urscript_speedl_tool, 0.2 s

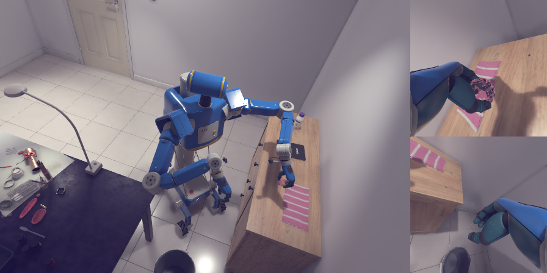R 226 1124 648, 0 100 0, 57 0 -82, 25, tips 15 27 125, 21 66 126, 4 67 125. L 604 1154 770, 0 100 0, -57 -1 82, 34, tips 15 -15 124, 22 -66 125, 4 -62 125. Base. Camera 1329, 8 72 69, 99 -12 0

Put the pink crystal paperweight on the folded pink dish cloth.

speedl(in_tool([0.000, 0.000, 0.000, 0.00, 0.00, 0.00]), a=5) # right
rq_move(190) # right
set_thumb([0.000, 0.000, 0.000]) # right
set_index([0.000, 0.000, 0.000]) # right
set_middle([0.000, 0.000, 0.000]) # right
speedl(in_tool([-0.095, -0.197, 0.059, 0.00, 0.00, 0.00]), a=5) # left
rq_move(205) # left
set_thumb([0.000, 0.000, 0.000]) # left
set_index([0.000, 0.000, 0.000]) # left
set_middle([0.000, 0.000, 0.000]) # left
set_base([0.000, 0.000, 0.00])
